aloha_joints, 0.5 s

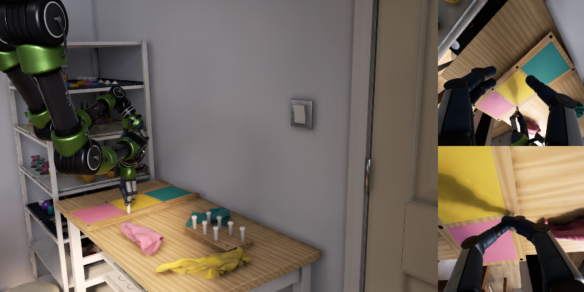R joints -38 14 76 34 -68 122, 446 141 848, -3 -1 -100, 0 -100 1, 0, tips 0 -10 144, 12 -6 140, -12 14 146. L joints 24 23 87 -143 92 -62, 602 382 983, 0 0 -100, 70 -71 0, 50, tips 0 34 145, 12 -33 146, -12 -33 146. Torso joints 721. Base. Camera -204 -1303 1383, 59 78 -21, 80 -60 -3
[0.420, 0.394, 1.512, -2.495, 1.605, -1.086, 0.39, 0.000, 0.034, 0.145, 0.012, -0.033, 0.146, -0.012, -0.033, 0.146, -0.667, 0.248, 1.325, 0.589, -1.183, 2.135, 0.00, 0.000, -0.010, 0.144, 0.012, -0.006, 0.140, -0.012, 0.014, 0.146, 0.721, 0.000, 0.000, 0.000]

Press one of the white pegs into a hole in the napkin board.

[0.420, 0.394, 1.513, -2.495, 1.606, -1.086, 0.40, 0.000, 0.034, 0.145, 0.012, -0.033, 0.146, -0.012, -0.033, 0.146, -0.667, 0.254, 1.313, 0.590, -1.179, 2.131, 0.00, 0.000, 0.013, 0.132, 0.012, -0.013, 0.135, -0.012, -0.018, 0.128, 0.721, 0.000, 0.000, 0.000]
